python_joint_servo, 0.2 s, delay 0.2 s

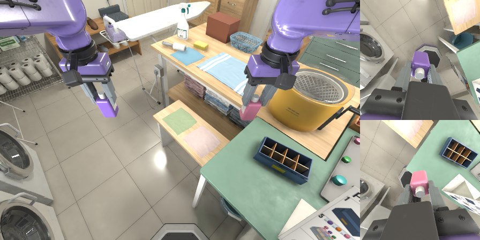R joints 164 32 30 107 -9 -91 63, 447 -206 382, 0 0 -100, -1 -100 0, 38. L joints 166 25 23 105 -4 -87 54, 455 213 383, 0 0 -100, -1 -100 0, 38. Torso joints 794. Base. Head 0 52. Camera 126 0 703, 62 0 -79, 0 -100 0
right.servo_j([2.857, 0.551, 0.527, 1.873, -0.162, -1.586, 1.095])
right.gripper.move(0.038)
left.servo_j([2.905, 0.433, 0.407, 1.841, -0.061, -1.523, 0.936])
left.gripper.move(0.038)
torso.move(0.794)
base.move(0.000, 0.000, 0.000)
head.move(0.000, 0.907)

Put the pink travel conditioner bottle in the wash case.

right.servo_j([2.860, 0.552, 0.527, 1.875, -0.162, -1.587, 1.096])
right.gripper.move(0.028)
left.servo_j([2.908, 0.434, 0.407, 1.843, -0.062, -1.523, 0.936])
left.gripper.move(0.028)
base.move(0.025, -0.003, -0.253)
head.move(0.002, 0.908)
